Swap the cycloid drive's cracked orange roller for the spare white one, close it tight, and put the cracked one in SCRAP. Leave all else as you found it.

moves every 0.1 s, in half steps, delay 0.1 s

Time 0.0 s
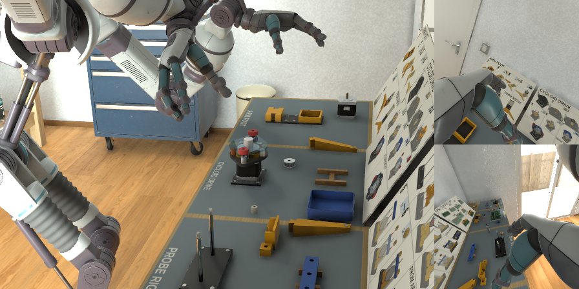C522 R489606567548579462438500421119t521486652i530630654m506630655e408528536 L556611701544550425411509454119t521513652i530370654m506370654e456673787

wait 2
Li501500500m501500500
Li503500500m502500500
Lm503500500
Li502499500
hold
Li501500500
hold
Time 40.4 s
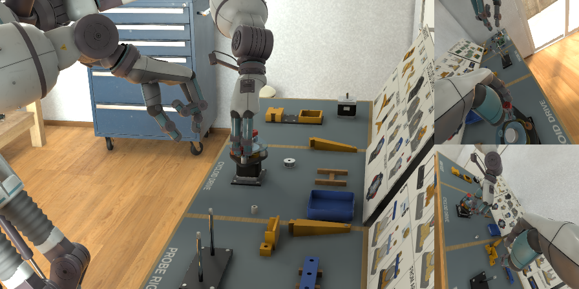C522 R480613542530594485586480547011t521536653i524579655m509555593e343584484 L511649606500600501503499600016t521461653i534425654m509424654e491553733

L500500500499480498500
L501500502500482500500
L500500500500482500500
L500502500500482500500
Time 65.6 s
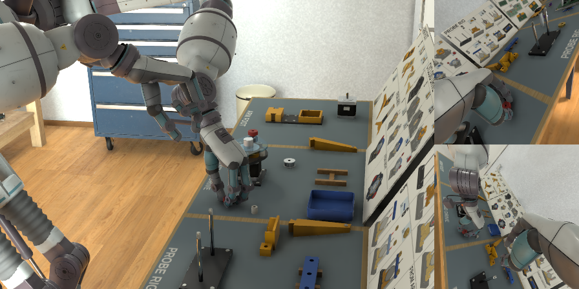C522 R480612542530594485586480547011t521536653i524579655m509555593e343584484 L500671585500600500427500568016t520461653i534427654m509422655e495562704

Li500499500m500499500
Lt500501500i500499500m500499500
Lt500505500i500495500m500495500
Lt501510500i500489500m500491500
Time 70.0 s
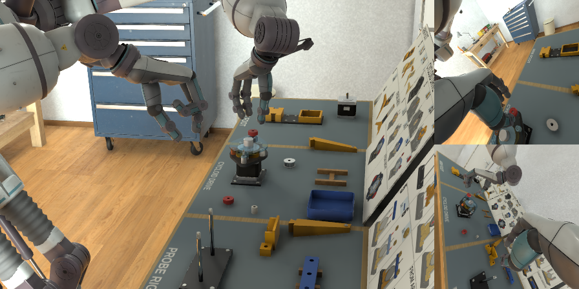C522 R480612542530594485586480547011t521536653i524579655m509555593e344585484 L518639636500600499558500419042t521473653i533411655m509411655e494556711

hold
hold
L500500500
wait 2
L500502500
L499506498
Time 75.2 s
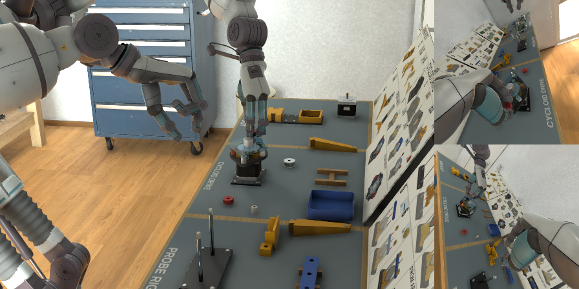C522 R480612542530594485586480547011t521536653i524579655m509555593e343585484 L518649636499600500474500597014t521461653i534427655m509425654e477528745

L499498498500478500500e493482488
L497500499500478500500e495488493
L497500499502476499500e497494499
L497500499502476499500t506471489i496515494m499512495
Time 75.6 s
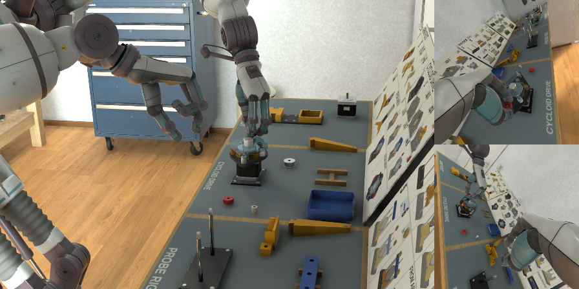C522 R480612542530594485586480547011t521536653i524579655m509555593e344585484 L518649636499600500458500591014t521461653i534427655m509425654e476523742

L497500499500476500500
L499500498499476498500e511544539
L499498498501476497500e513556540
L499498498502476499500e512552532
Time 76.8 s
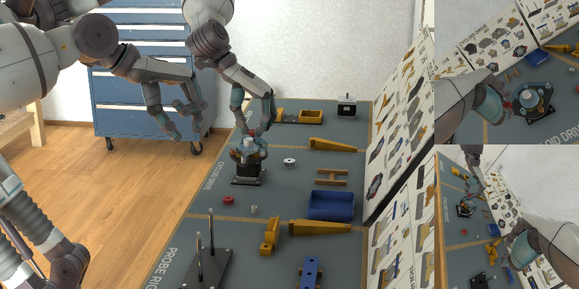C522 R480612542530594485586481547011t521536653i524579655m509555593e344585484 L518649635499600499401499512014t523460653i534425655m508425654e484543743

L502500499504390500500e526506385
L502500499504390500500
L502498499506390500500e517516399
L502498499505390502500e510512410
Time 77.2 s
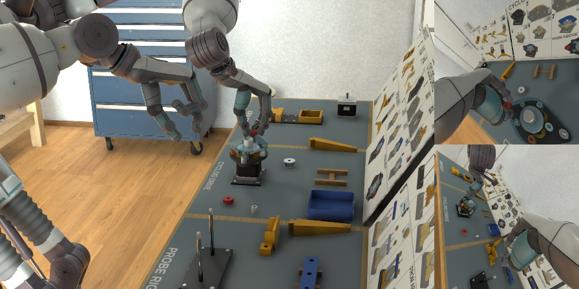C522 R480612542530594485586481547011t521536653i524579655m509555593e344585484 L518649635500600497424498435014t521461653i535427655m508425654e490544722

L500498500504412500500t505471489i496515494m500511496
L500498500504454500500
hold
hold
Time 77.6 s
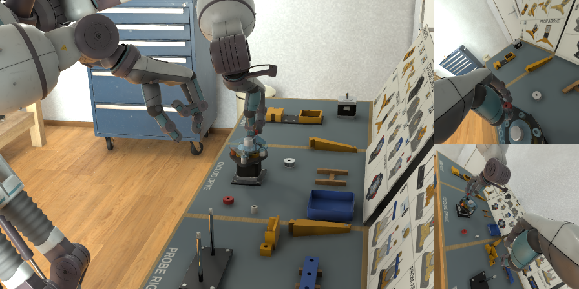C522 R480612542530594485586481547011t521536653i524579655m509555593e344585484 L518648635501600499475500403014t521460653i534426655m508425654e492547709

hold
Lt502484495i498509496m500506497
L501498502500502500500t500498500i500501500m500501500
L501496502t500501500i500499500m500499500
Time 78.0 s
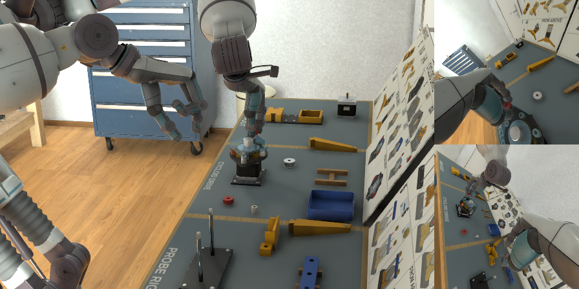C522 R480612542530594485586480547011t521536653i524579655m509555593e344585484 L518648635500600500475500403015t521461653i533426655m508425654e492547708

L500494500500510500500
L500494500500548500500t500500499i500499500m500499500e493480522
L498496501498588501500m500499500e487466550
L496498501498606501500t500504500i500496500m500495500
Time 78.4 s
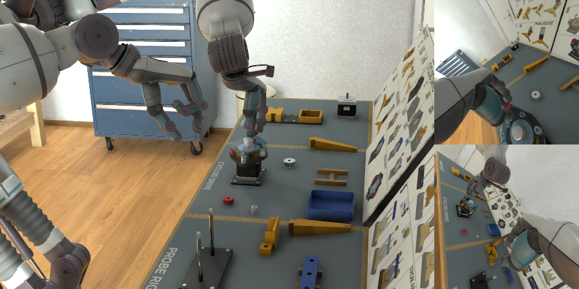C522 R480612542530594485586480547011t521536653i524579655m509555593e343585484 L518648635500600500460500408019t521463653i534424655m508423655e491546710

L497500503500610500500t500505500i500493499m500494499e483474588
L499500503497612499500t500503500i500495499m501496499e477478601
L500500500496612500500t501500500m501499500
L498500501496610501500t500499500e471506620
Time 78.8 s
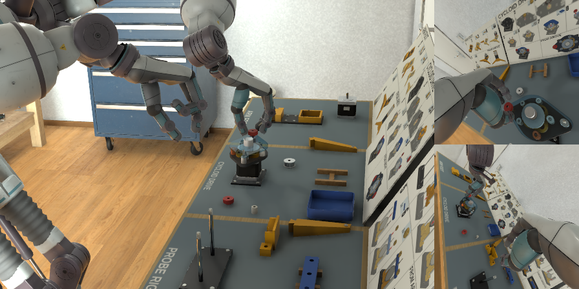C522 R480612542530594485586480547011t521536653i524579655m509555593e343584484 L518647635500600501406500466029t521467653i534418654m508418654e487539727

L498498501496608500500e468506611
L496498501496598500500
L499500503496586501500e474502566
L501502502496574501500
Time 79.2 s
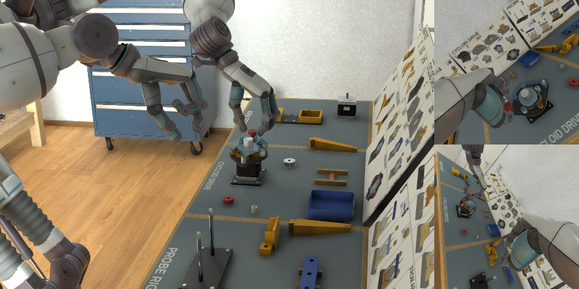C522 R480612542530594485586480547011t521536653i524579655m509555593e343584484 L518647635500600501410500543028t521466653i534418654m509418654e482540749

L502500499496558501500e484480519
L500500500496544501500e486462492
L500498500498536501500
L500500500498536501500
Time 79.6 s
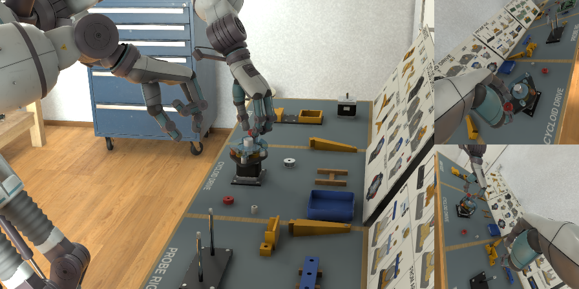C522 R480612542530594485586480547011t521536653i524579655m509555593e343585484 L518648635500600501438500579028t521466653i534418654m509418654e478535752

L502500499498536501500e501502502
L502500499499536503500e509548529
L503502501501538502500e514586548
L501502502500542500500e515608554
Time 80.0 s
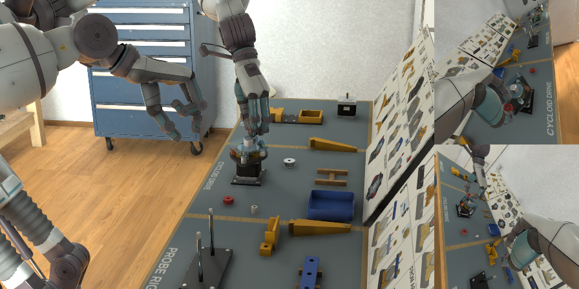C522 R480612542530594485586480547011t521536653i524579655m509555593e343584484 L518647635501600500459500591028t521466653i534418654m509418654e478536753

L503498501498544501500
L501500502499542503500
L500500500498546501500
L499502498500558500500
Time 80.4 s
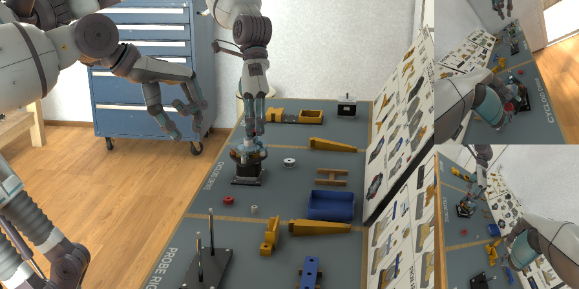C522 R480612542530594485586480547011t521536653i524579655m509555593e343585484 L518647636500600500493500600028t521466653i534418654m509418654e481556761

L502502499501570502500e526564468
L502502499501580502500
L502502499502592499500e535538429
L501500497502604499500
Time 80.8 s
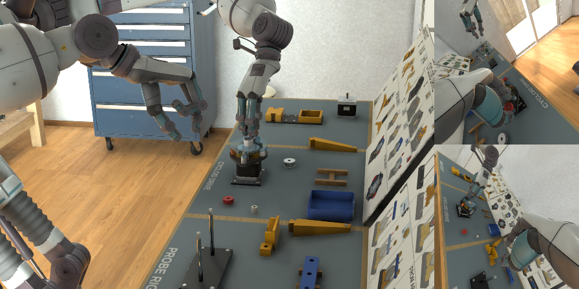C522 R480613542530594485586481547011t521536653i524579655m509555593e344585484 L518647636500600499542500591028t521466653i534418654m509418654e486570756

L500500496503610501500e539518389
L499506498504610500500
L503500497504610499500e527494387
L501504497506610498500e521478387
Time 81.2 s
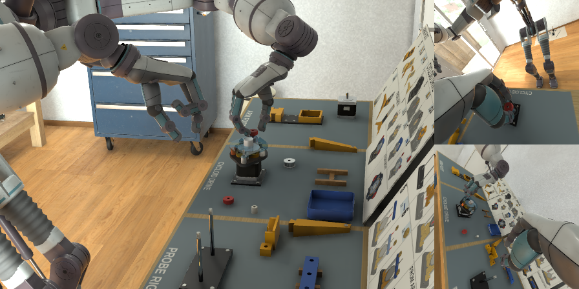C522 R480612542530594485586481547011t521536653i524579655m509555593e344584484 L518647635500600498595500533028t521466653i534418654m509418654e493575736

L499500498506610498500e512470399
L500498500506610498500
L502500499505612496500e501450425
L500504500505598496500t500498500i500501500m500502500e497444443
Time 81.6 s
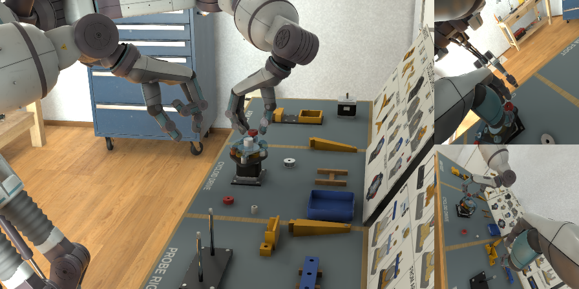C522 R480612542530594485586480547011t521536653i524579655m509555593e344584484 L518647635499600497588500453028t521466653i534418654m509418654e496572717

L500500500505554496500t500496500i500504500m500505500
L501504502
L503506503503500497500t500497500i500504500m500505500
Lt500501500i500504500m500504500
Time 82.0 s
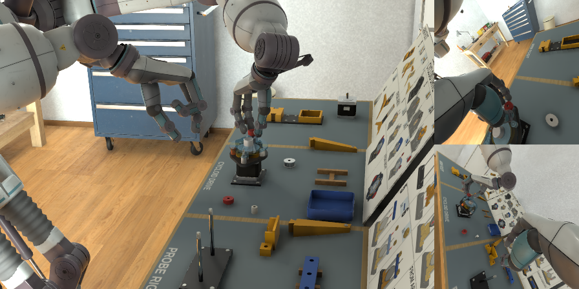C522 R480612542530594485586480547011t521536653i524579655m509555593e343584484 L518648635499600499559500419021t521464653i534421654m509422654e496565710

L502500499501498497500t501500500i500499500m500500499
L500500500502484499500t501493498i499501499m500502498
L500500500500442500500t501487496i499504498m500505497e501508515
L501500502500406500500t501485496i499506498m500507498
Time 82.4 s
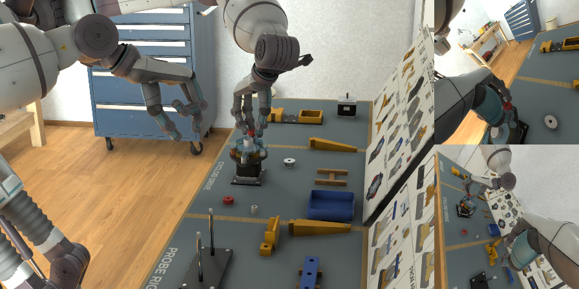C522 R480612542530594485586480547011t521536653i524579655m509555593e343584484 L518648635500600500563500422019t521463653i534423654m509423654e496565710

L501500504500392500500e498514556
L501500502498390501500t502487497i499506499
L499498503498390501500e490508590
L499500503496390501500e482500603
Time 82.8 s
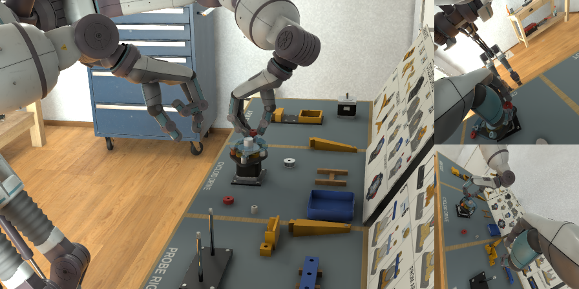C522 R480612542530594485586480547011t521536653i524579655m509555593e343584484 L518648635501600501599499486016t521461652i533423654m509424654e495568721

L499500503496388501500e476494610
L499498503496388500500e469486613
L498500501496390500500e464478606
L498498501496394500500e461462592
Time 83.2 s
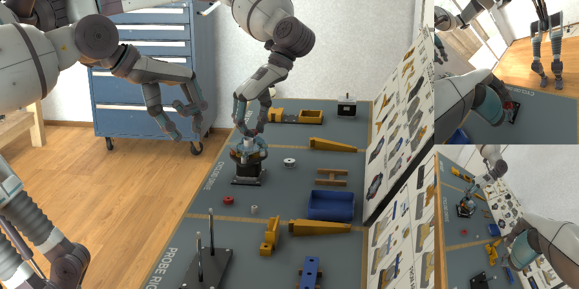C522 R480613542530594485586480547011t521536653i524579655m509555593e343585484 L518649635500600502577498564016t521461653i533424654m509425654e490566742

L496500501496404500500
L496500500496416500500e465430543
L496500500496432500500
L497500499497452499500
